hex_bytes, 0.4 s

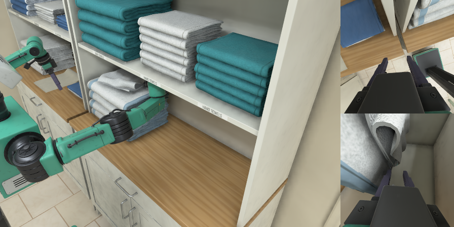R -81 566 1176, -12 29 95, -4 -96 28, 33. L -572 626 1222, 23 97 12, 48 -1 -88, 55. Camera 810, 0 55 84, 100 0 0

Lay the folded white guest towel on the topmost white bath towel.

86A7BE71E7F78599E1952800800800800800800500
